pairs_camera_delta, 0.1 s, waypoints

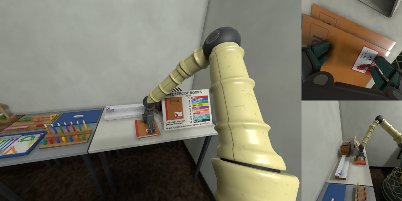R -11 214 841, 0 88 47, 30 45 -84, 112. Base. Head -29 28. Camera 606, 0 -88 -47

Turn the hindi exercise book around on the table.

position x=+0 y=+6 z=-3 rotation rx=+0.0 ry=-12.4 rz=-6.5 | base forward=+0 left=+0 turn_left=+0.0 | head pan=+0.5 tilt=+0.3
